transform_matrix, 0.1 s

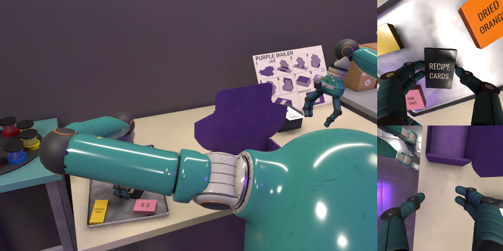R 460 -223 195, -4 25 -97, 94 34 5, 60, tips 0 -39 145, 12 37 146, -12 38 147. L 429 433 21, 0 0 -100, 89 -45 0, 59, tips 0 39 145, 12 -38 146, -12 -38 147. Base. Camera -439 398 713, 86 -16 -48, -19 -98 -1
right matrix: -0.343 0.938 -0.042 0.460 0.906 0.342 0.249 -0.223 0.248 0.047 -0.968 0.195; gripper: 0.060; thumb: 0.000 -0.039 0.145; index: 0.012 0.037 0.146; middle: -0.012 0.038 0.147
left matrix: 0.449 0.894 0.001 0.429 0.894 -0.449 0.003 0.433 0.003 0.000 -1.000 0.021; gripper: 0.059; thumb: 0.000 0.039 0.145; index: 0.012 -0.038 0.146; middle: -0.012 -0.038 0.147
base: 0.000 0.000 0.000

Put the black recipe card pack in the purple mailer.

right matrix: -0.343 0.938 -0.042 0.460 0.906 0.342 0.249 -0.224 0.248 0.047 -0.968 0.195; thumb: 0.000 -0.040 0.145; index: 0.012 0.037 0.147
left matrix: 0.449 0.894 0.001 0.429 0.894 -0.449 0.003 0.433 0.003 0.000 -1.000 0.022; gripper: 0.047; thumb: 0.000 0.033 0.145; index: 0.012 -0.033 0.146; middle: -0.012 -0.033 0.146
